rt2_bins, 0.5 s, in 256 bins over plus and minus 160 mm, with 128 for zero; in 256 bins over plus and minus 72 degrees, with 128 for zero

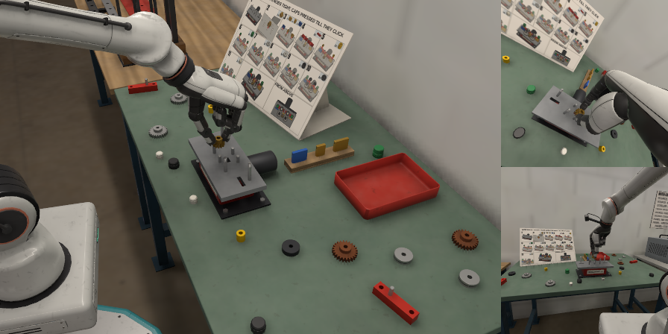R 481 176 139, 0 0 -100, 98 18 0, 3, tips 22 49 176, 23 82 177, 10 64 89, -14 61 80, -31 59 73. Base. Camera 358 -676 755, 17 75 -64, 98 -22 0

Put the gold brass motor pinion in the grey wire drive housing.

0 128 124 121 128 128 128 255 128 128 128 128 128 128 128 128 128 128 128 128 128 128 128 128 128 128
